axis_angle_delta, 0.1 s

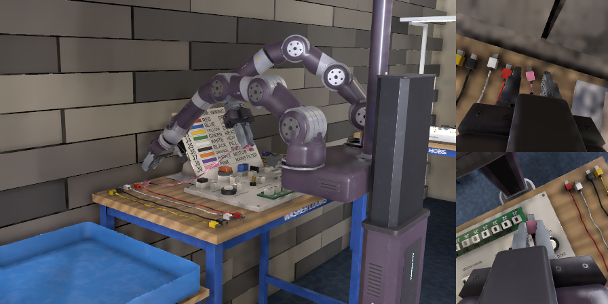R 357 65 181, -55 14 -82, 25 97 0, 17. L 736 181 63, 66 10 -75, 14 -99 0, 37. Base. Camera -652 1317 479, 65 -74 -20, -75 -66 1

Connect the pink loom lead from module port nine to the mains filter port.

right position: 0.0 0.0 0.0; gripper: 0.0
left position: 0.3 -0.2 -1.2; rotation: 0.03 -0.49 0.87 2.4; gripper: 3.4
base: 0.0 0.0 0.0
